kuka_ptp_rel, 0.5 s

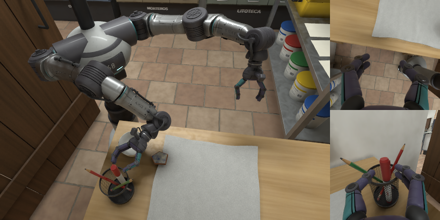R joints 107 -22 19 60 -90 -103 -134, 433 -147 121, 29 -96 -5, -96 -28 -2, 33, tips 0 -22 96, 8 21 97, -8 22 97. L joints 107 33 74 31 120 80 -133, 499 282 163, 32 -28 -90, -64 -77 0, 50, tips 0 31 96, 8 -30 97, -8 -30 97. Torso joints 269. Camera 704 -148 660, -52 31 -80, 58 81 -6

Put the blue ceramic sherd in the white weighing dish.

R: PTP_REL {A1 -2.24, A2 -2.26, A3 5.90, A4 -17.14, A5 8.11, A6 -3.56, A7 -1.51}
R: GRIP(55.5)
R: SET_thumb({thumb_x 0.0, thumb_y -8.3, thumb_z 0.0})
R: SET_index({index_x 0.0, index_y 9.0, index_z 0.0})
R: SET_middle({middle_x 0.0, middle_y 9.0, middle_z 0.0})
L: PTP_REL {A1 0.00, A2 -0.04, A3 0.00, A4 -0.06, A5 0.00, A6 0.02, A7 -0.01}
